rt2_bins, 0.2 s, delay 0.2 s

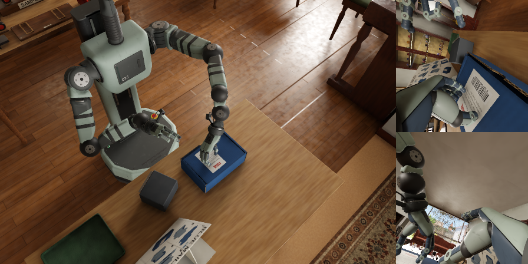R 527 -57 951, 89 34 -31, 40 -24 89, 81, tips 12 -10 103, 20 89 105, 5 89 106, -9 34 55. L 644 22 869, 38 0 -93, -7 100 -3, 44, tips 12 -11 104, 17 -67 105, 4 -68 105, -10 -68 102. Base. Camera 1063 -432 2017, -40 36 -84, 66 75 1

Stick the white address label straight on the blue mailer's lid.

0 128 128 128 128 128 128 1 128 128 128 128 128 128 128 128 128 128 128 128 122 128 133 128 128 128 114 128 128 128 128 128 128 128 128 128 128 128 128 128 128 128
